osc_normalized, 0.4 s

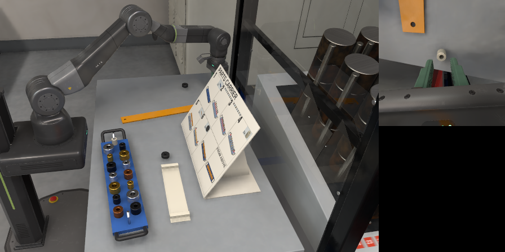R 760 183 63, 0 0 -100, -31 95 0, 30. Base. Camera 370 -1166 824, 16 80 -58, 98 -18 2

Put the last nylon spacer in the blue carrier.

[-0.002, -0.003, -0.158, 0.000, 0.000, 0.000, 0.45, 0.000, 0.000, 0.000]
